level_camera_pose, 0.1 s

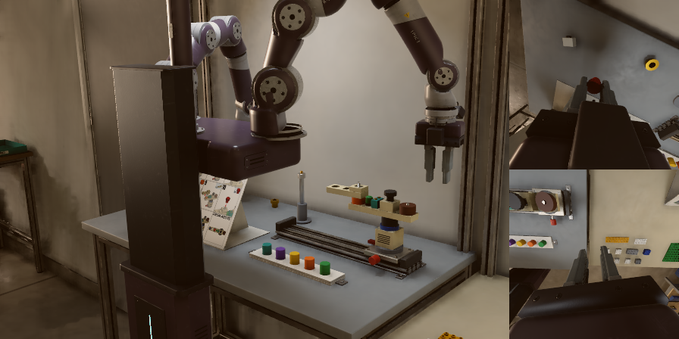R 394 341 1244, 0 100 0, 85 0 -53, 25. L -73 476 1977, -18 98 12, 81 21 -54, 27. Base. Camera 623, -1 24 97, 100 3 0
R598585561500600500585500447025 L482619744482598512581521446027 B500500500

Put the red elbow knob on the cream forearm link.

L490616733482598508589520460017
